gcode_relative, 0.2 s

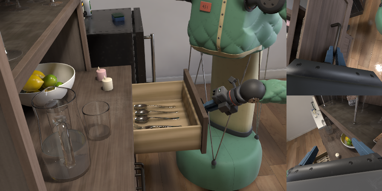R 651 -192 552, 81 40 -44, 43 -90 -3, 110. L 486 174 60, 22 -80 -55, -43 43 -79, 10. Camera 1388 706 707, -63 -61 -49, -67 74 -5

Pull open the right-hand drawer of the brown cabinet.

T2 G91 G1 X-19.3 Y19.1 Z0.1 A0.0 B0.0 C0.0 S0.0
